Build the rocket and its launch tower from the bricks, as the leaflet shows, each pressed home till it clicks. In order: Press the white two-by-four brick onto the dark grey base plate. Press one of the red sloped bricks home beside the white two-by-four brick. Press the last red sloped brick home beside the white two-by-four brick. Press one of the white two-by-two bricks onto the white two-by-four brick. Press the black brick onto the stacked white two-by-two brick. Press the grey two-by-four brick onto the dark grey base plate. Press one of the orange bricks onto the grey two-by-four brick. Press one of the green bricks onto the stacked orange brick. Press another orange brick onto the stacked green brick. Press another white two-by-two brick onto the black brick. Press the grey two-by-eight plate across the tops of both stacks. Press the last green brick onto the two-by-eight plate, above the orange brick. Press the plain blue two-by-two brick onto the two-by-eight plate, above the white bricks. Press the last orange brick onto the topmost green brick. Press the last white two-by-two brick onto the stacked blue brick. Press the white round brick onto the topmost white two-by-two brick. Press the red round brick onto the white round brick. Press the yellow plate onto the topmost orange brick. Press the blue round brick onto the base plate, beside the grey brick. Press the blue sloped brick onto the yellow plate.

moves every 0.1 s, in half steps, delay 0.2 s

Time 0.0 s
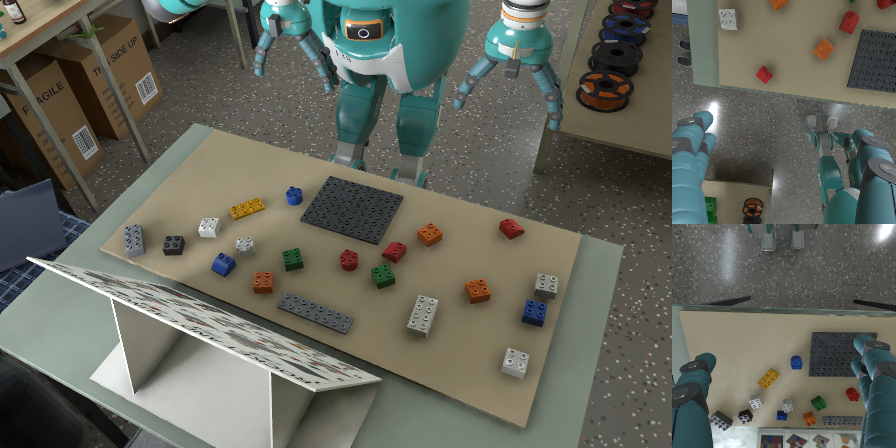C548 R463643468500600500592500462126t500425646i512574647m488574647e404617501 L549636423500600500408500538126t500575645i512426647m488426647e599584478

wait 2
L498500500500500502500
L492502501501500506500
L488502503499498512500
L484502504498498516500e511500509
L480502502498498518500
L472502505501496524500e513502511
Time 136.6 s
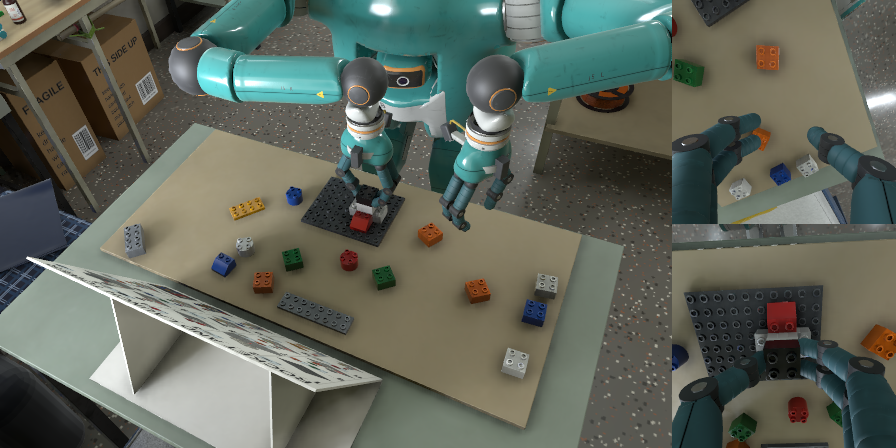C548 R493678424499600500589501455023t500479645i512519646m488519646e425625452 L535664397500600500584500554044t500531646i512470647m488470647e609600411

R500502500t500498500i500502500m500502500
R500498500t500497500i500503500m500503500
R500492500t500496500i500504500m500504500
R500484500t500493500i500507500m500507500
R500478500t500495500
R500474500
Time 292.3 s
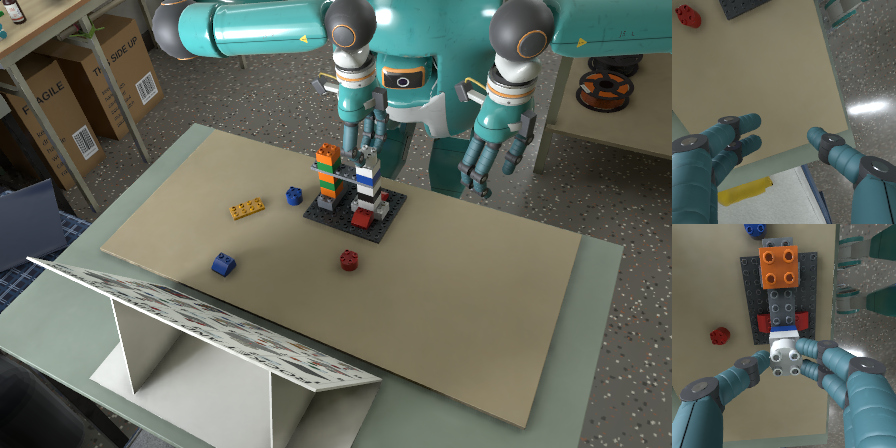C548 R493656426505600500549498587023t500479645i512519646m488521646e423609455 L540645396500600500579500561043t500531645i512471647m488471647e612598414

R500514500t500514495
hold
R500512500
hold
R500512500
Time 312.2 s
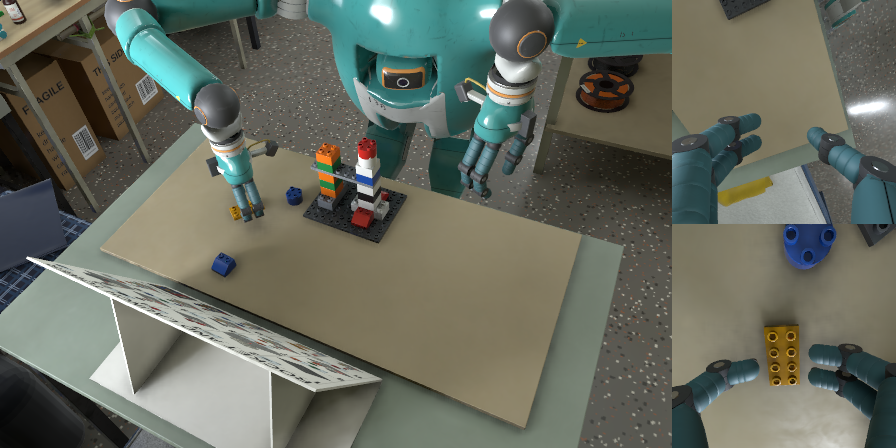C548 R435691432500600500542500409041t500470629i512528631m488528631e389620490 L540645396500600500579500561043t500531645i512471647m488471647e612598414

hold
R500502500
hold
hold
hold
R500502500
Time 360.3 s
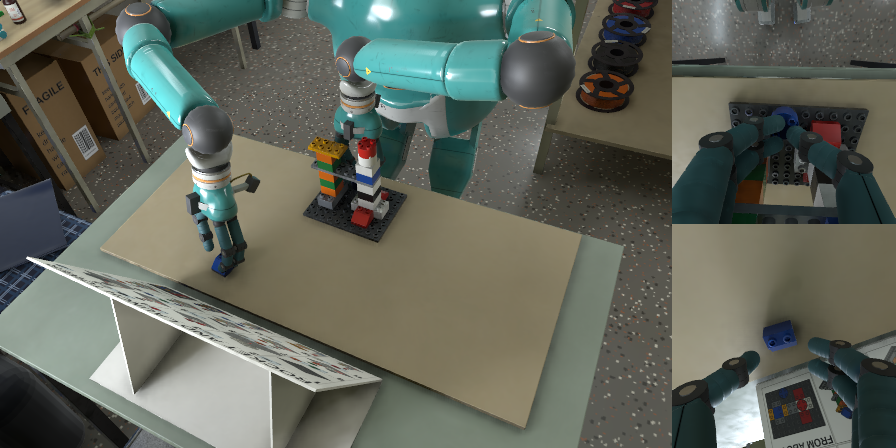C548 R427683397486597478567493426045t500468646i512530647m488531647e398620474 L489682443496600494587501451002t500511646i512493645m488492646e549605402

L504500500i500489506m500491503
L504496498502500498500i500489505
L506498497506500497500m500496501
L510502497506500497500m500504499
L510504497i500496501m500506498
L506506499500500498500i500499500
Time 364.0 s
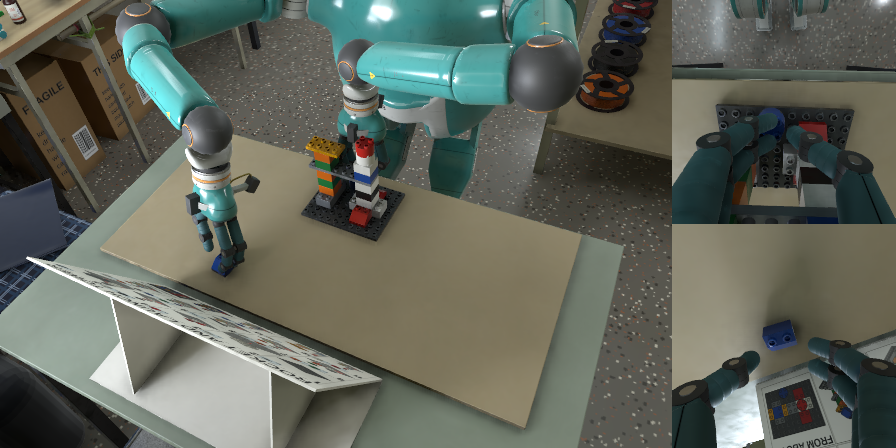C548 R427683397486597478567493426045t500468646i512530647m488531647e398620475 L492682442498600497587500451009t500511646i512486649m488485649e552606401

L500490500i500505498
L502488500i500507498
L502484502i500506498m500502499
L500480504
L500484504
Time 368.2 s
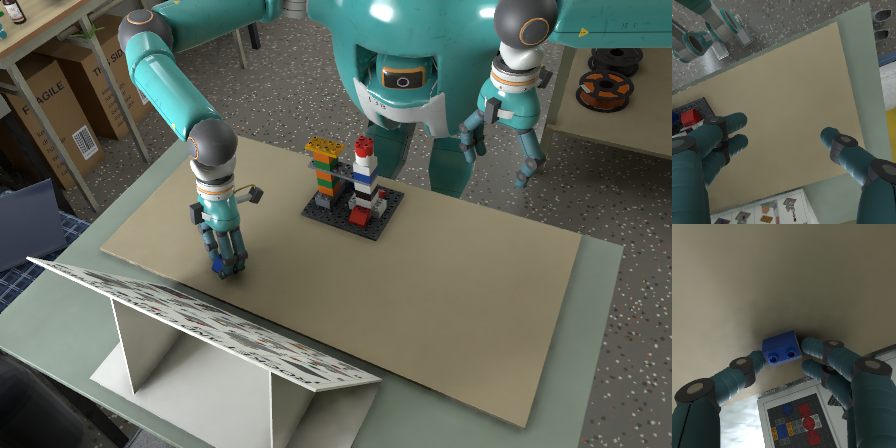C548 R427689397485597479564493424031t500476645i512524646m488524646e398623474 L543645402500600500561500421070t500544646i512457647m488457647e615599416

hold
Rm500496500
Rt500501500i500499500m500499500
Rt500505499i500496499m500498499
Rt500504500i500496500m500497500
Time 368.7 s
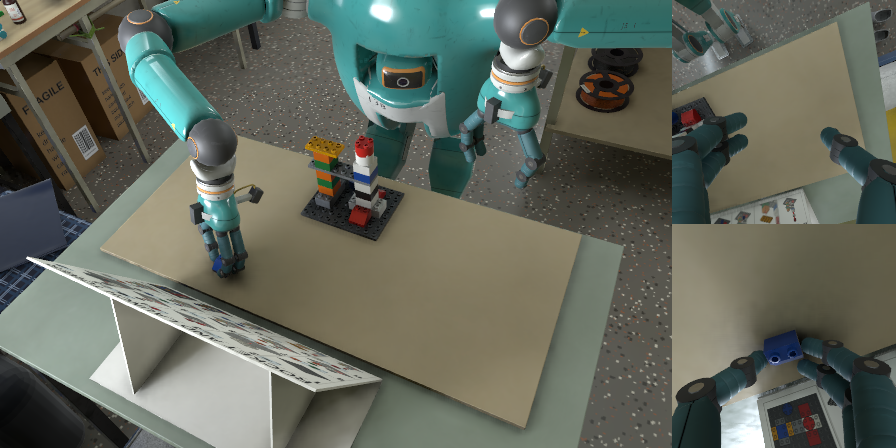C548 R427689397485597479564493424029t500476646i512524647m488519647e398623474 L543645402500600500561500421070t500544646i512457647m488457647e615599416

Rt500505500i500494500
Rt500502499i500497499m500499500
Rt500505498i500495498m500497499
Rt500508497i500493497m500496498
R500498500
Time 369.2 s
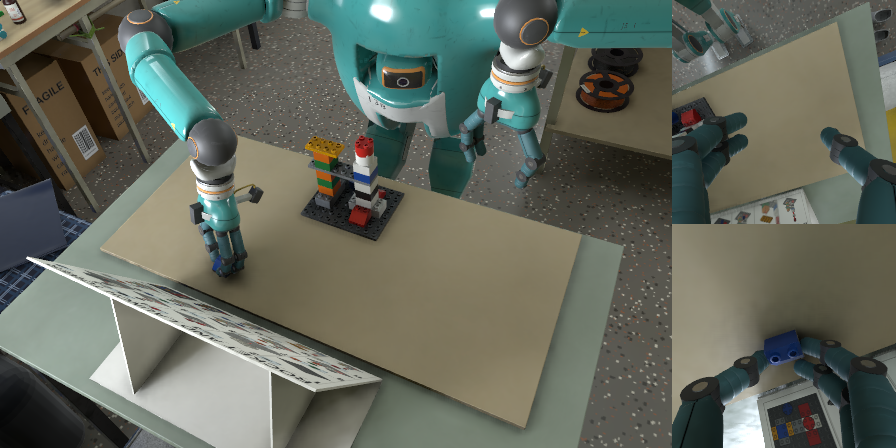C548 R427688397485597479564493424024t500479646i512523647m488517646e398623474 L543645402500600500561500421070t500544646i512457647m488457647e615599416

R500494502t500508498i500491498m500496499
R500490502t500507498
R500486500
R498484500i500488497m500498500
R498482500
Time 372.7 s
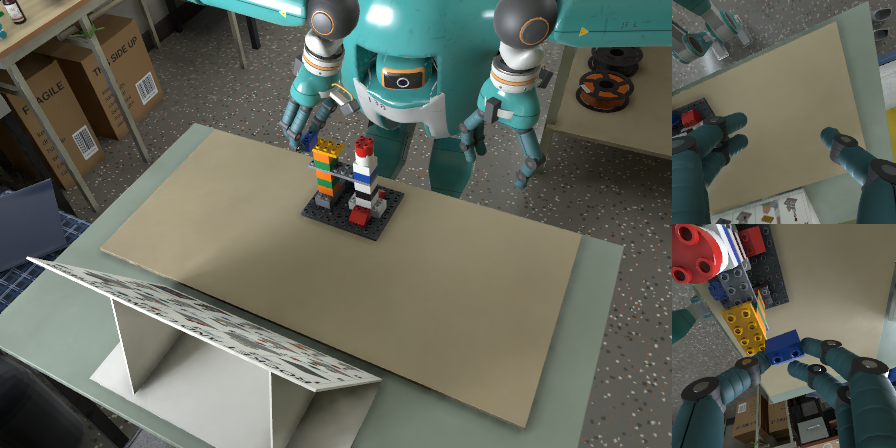C548 R469649432472596508435488425019t500481645i512523647m488510645e421588465 L543645402500600500561500420070t500544646i512457647m488457647e615598416

R525504519
R511510511502500498500
R502514504
R498514500
R500512498
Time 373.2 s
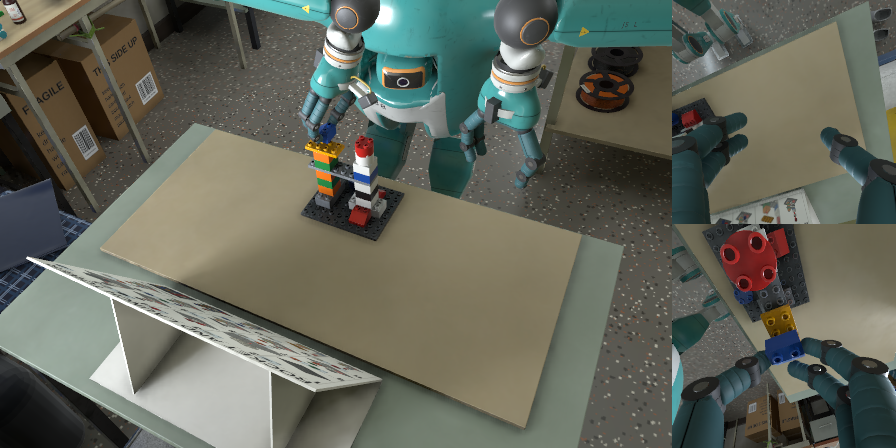C548 R476651439473596510431488429019t500481645i512523647m488510645e425586463 L543645402500600500561500420070t500544646i512457647m488457647e615598416

R500508498
R500504500
R500502500
hold
hold
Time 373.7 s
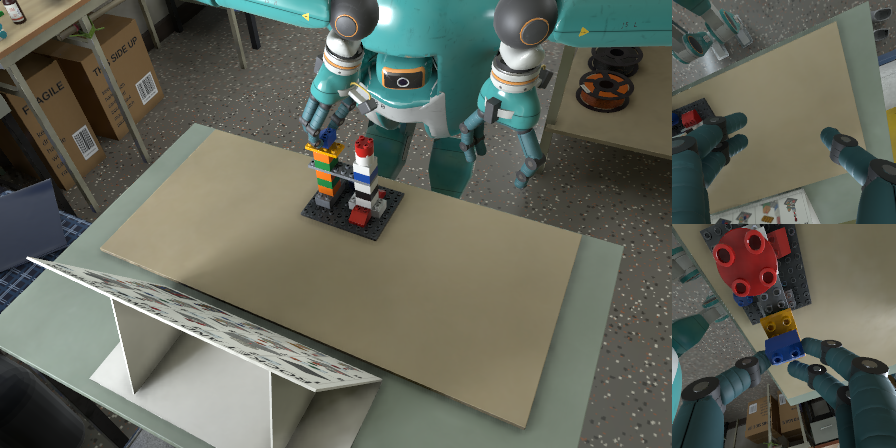C548 R476653438473596510431488429019t500481645i512523647m488510645e424587463 L543645402500600500561500420070t500544646i512457647m488457647e615598416

R500502498
R498504496498500500500
R498506498
R500504500
R500504500
R500504500
hold
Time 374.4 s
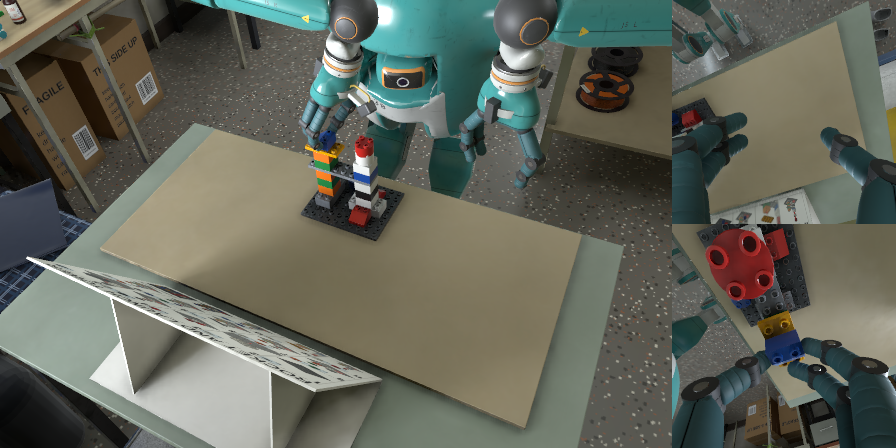C548 R476654438473596509431488429019t500481645i512523647m488510645e424588463 L543645402500600500561500420070t500544646i512457647m488457647e615598416

hold
R500502500
R498502500500500498500
hold
R500504500
hold
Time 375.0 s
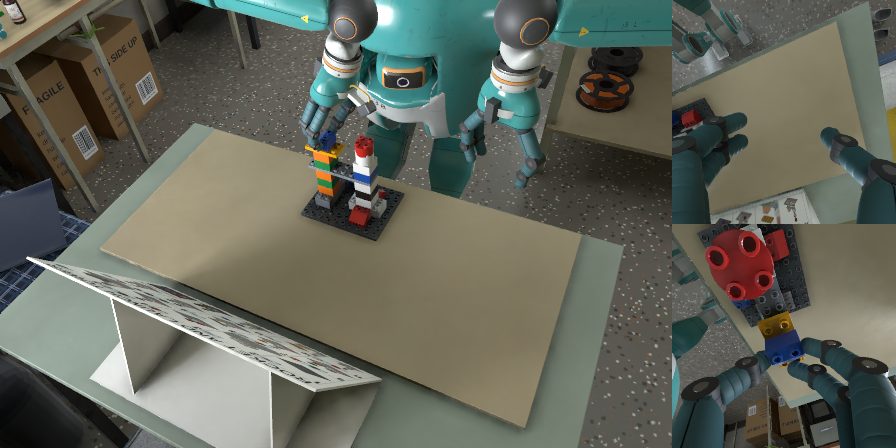C548 R476654438474596509431488429019t500481645i512523647m488510645e424588463 L543645402500600500561500420070t500544646i512457647m488457647e615598416

hold
R500502500
R498500502
R498498502
Rt500505499m500501500
R500502500i500489497
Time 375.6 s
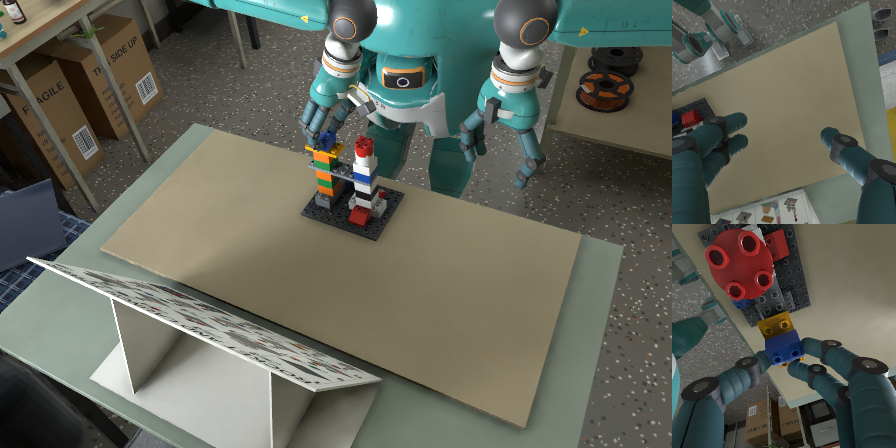C548 R476654438474596509431488429019t500481645i512523647m488510645e424588463 L543645402500600500561500420070t500544646i512457647m488457647e615598416

R500504500
R500504500t500506498
R500504500
Rt500507498m500499500
Ri500489496
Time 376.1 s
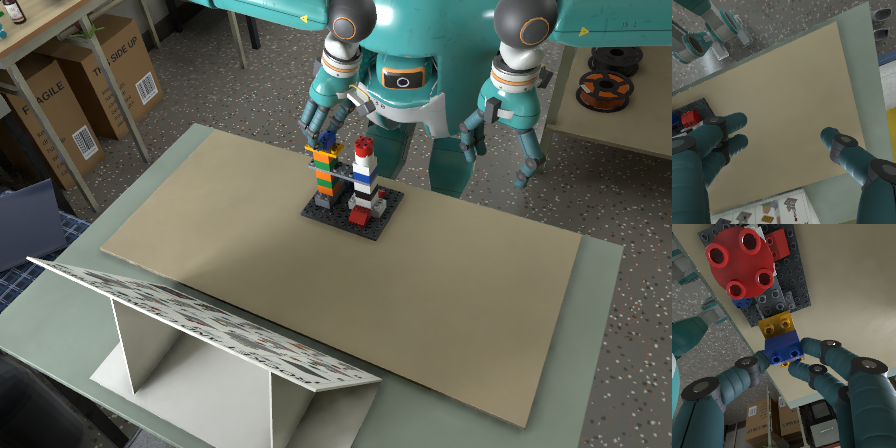C548 R476654438474596509431488429020t500480646i512523647m488511645e423588463 L543645402500600500561500420070t500544646i512457647m488457647e615598416

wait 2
R500504500t500511496i500486495m500496498
R500508500t500512496i500485495m500495498
R500510500
R500510500t500512496i500484495
R500512500
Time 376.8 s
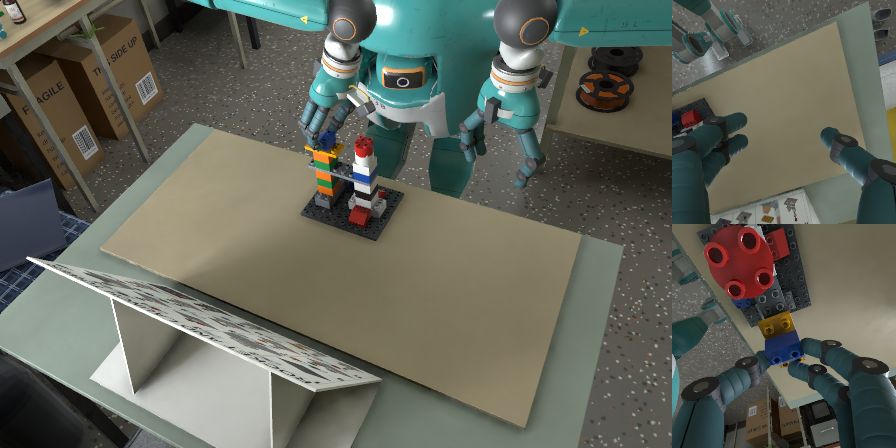C548 R476655438474596509431488429019t500481645i512523646m488510644e423588463 L543645402500600500561500420070t500544646i512457647m488457647e615598416

hold
R502510498m500497499
R502512498
hold
hold
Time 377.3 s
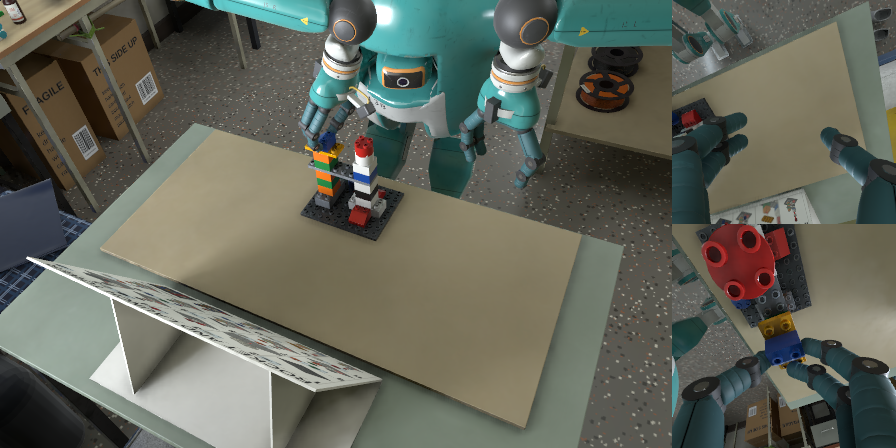C548 R476655438473596509431488429018t500481645i512523646m488510644e423588463 L543645402500600500561500420070t500544646i512457647m488457647e615598416

R500512500
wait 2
Rt500513495i500482494m500496499
hold
R500514500
hold
R500516498
hold
Rt500515494i500485496m500495499
hold
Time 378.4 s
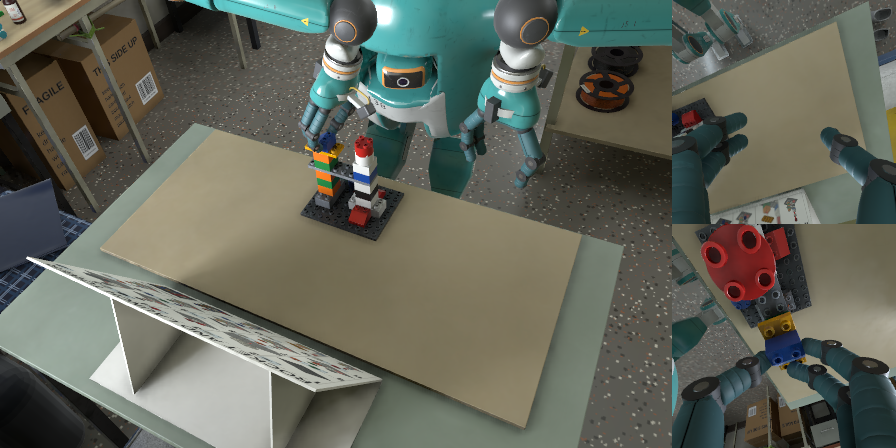C548 R476655438473596509431487429018t500481645i512523646m488510643e423589462 L543645402500600500561500420070t500544646i512457647m488457647e615598416

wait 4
R500508498t500507498i500492498m500497500
R500502498t500499500i500499500m500499500
R500500498t500498500i500501500m500501500
Rt500498500i500503500m500503500
Rt500497500i500504500m500505500
Rt500492500i500508500m500514502
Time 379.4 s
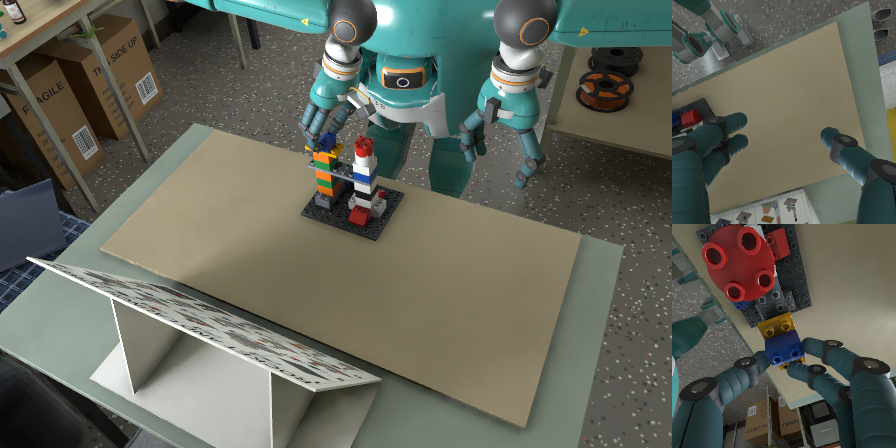C548 R476655438473596509431488429020t500480645i512524647m488510643e423589462 L543645402500600500561500420070t500544646i512457647m488457647e615598416

Rt500488500m500518502
Ri500504499m500516502
Rm500510502
Rm500505501
hold
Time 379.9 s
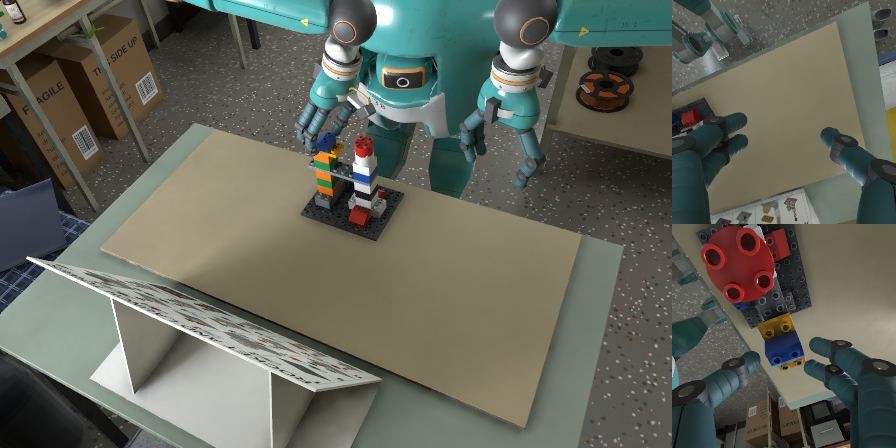C548 R476655438474596509431488429045t500468645i512532647m488528645e423589462 L543645402500600500561500420070t500544646i512457647m488457647e615598416

Rt500496500i500504500m500505500
R500498500m500505500
R500496500t500496500i500505500m500505500
R500492500
R500488500
R500482500
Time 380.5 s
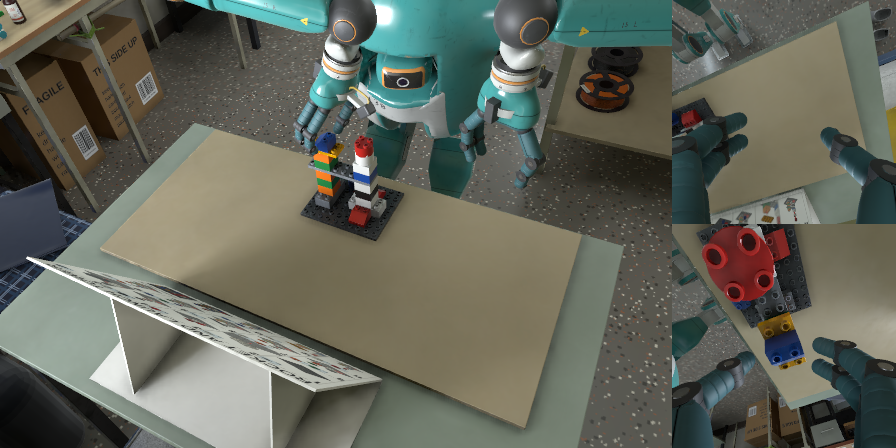C548 R476655438474596509431488429055t500463645i512535646m488535646e423588463 L543645402500600500561500420070t500544646i512457647m488457647e615598416

R498478500
R496474500
R496472500
R496482500
Rt500500501
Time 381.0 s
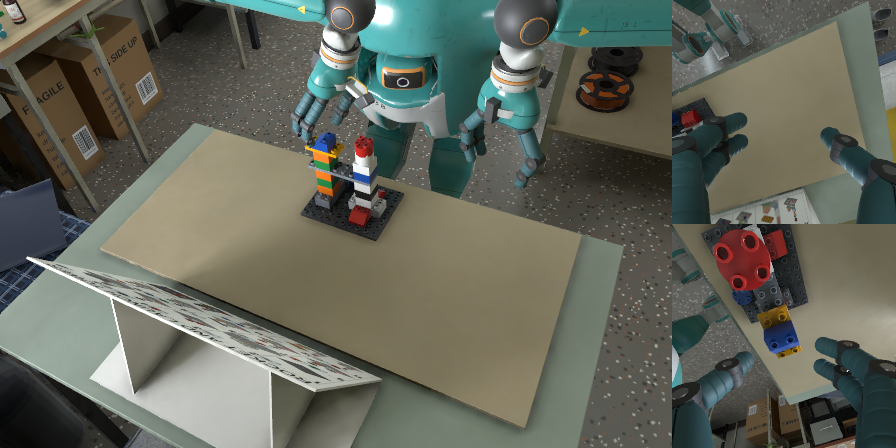C548 R475650438474596509431488429057t500462645i512537646m488536646e423586464 L543645402500600500561500420070t500544646i512457647m488457647e615598416

hold
hold
R488492503t500499500m500502501
R472482505t500497500i500502501m500503501
R459474507500494498500m500503500
R453472508500486496500t500497500i500503501m500503500
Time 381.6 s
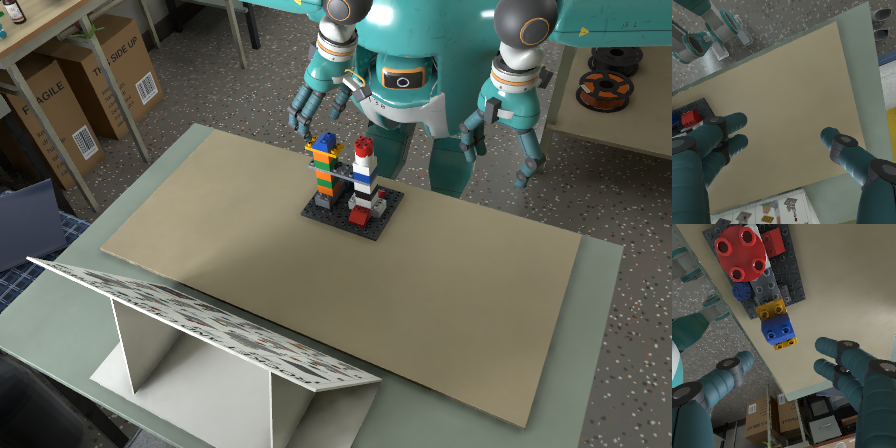C548 R474647438474596509431488429058t500462646i512537646m488537646e422585465 L543645402500600500561500420070t500544646i512457647m488457647e615598416

R449478510501480492500i500502500
R445484511501474490500t500497500i500503500m500503500
R443490511501472490500e446510553
R443494513501472490500t500497500i500503500m500503500
R443496511501472490500
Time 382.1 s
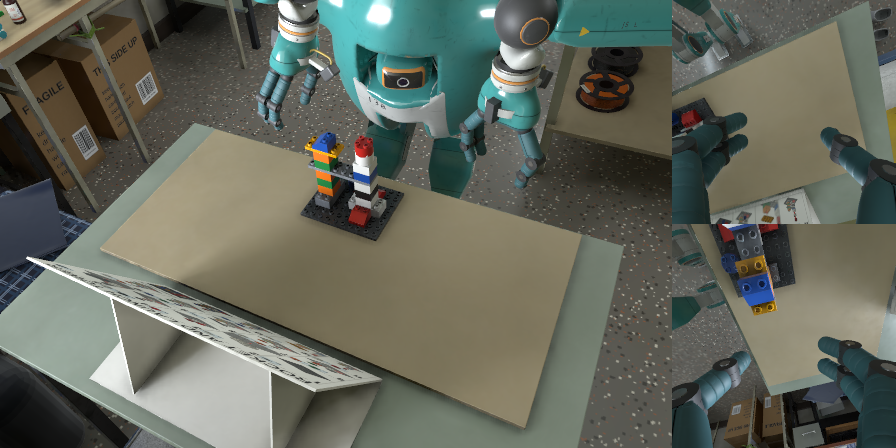C548 R462641440478597506439491421064t500459646i512540647m488540647e410586476 L543645402500600500561500420070t500544646i512457647m488457647e615598416

R443496511501472488500t500497500i500503500m500503500
R443496511501472488500
R441498511501470490500t500497500i500503500m500503500
R441496511501470490500
R443496511501472490500t500497500i500503500m500503500
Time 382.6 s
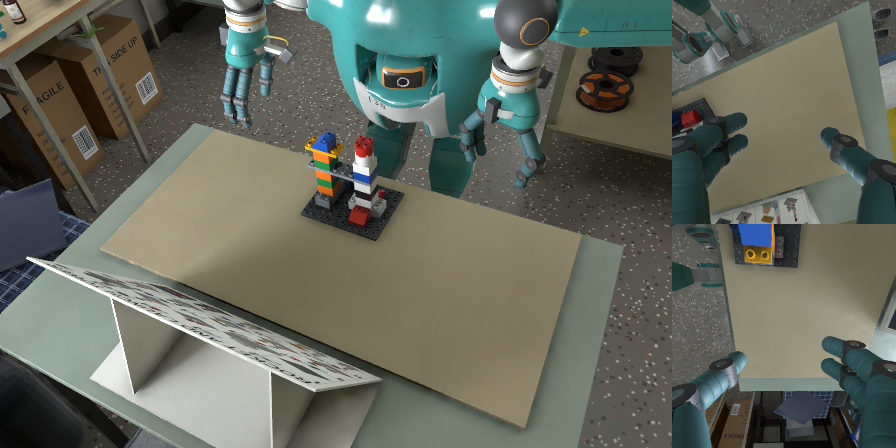C548 R445639444488599501465497407072t500455646i512544647m488544647e396591492 L543645402500600500561500420070t500544646i512457647m488457647e615598416

R449498510501474490500
R457498509501478492500
R465498508501482494500
R474498505500486496500
R486498502
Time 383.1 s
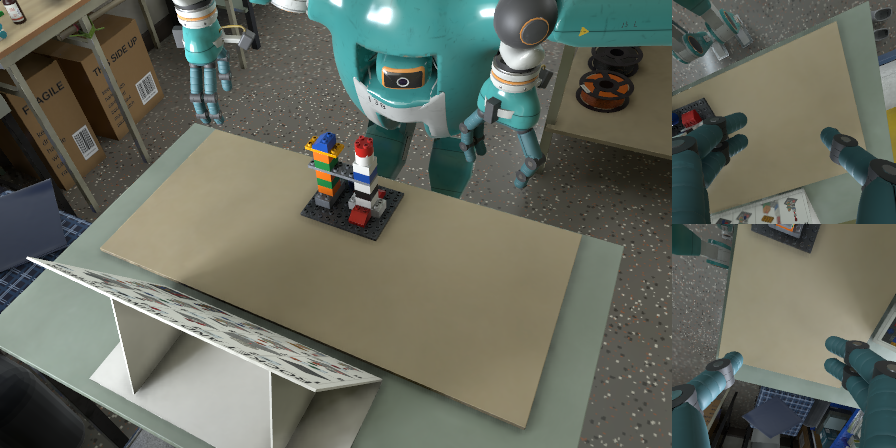C548 R431638447498600500489500401078t500452646i512547647m488547647e389597506 L543645402500600500561500420070t500544646i512457647m488457647e615598416

hold
hold
hold
hold
hold
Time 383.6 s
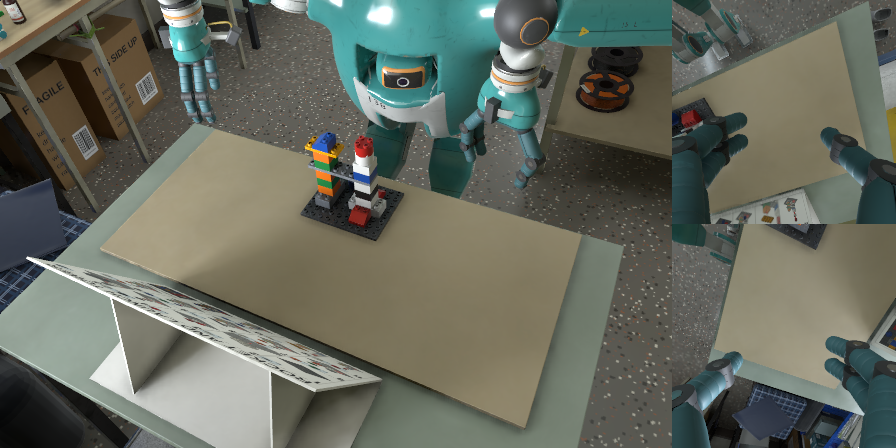C548 R427638448500600500496500400079t500451646i512547647m488547647e388597509 L543645402500600500561500420070t500544646i512457647m488457647e615598416

hold
hold
hold
hold
hold
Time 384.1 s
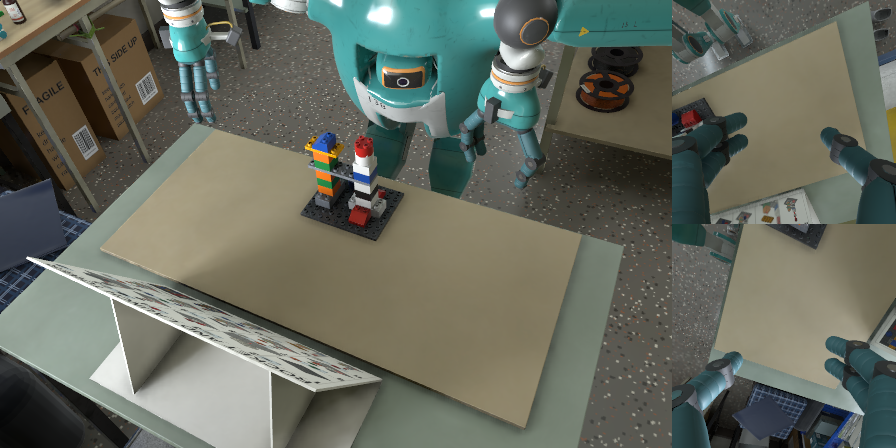C548 R427638448500600500496500400079t500451646i512547647m488547647e388597509 L543645402500600500561500420070t500544646i512457647m488457647e615598416

done
